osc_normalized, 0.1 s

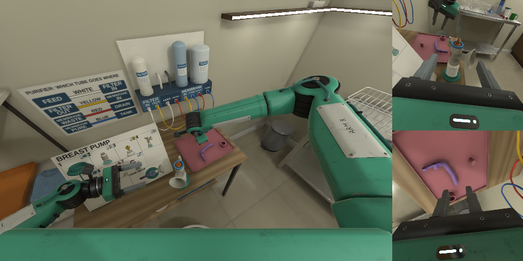R 584 -22 953, 39 -14 -91, 85 43 30, 33. L 359 220 999, 42 -88 -21, -90 -43 0, 80. Base. Camera 134 2 1494, 68 0 -73, 0 -100 0

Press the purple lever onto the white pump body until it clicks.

[0.023, -0.013, -0.140, -0.134, 0.070, 0.134, 0.46, 0.001, 0.002, -0.001, 0.000, 0.000, 0.000, -0.45, 0.000, 0.000, 0.000]
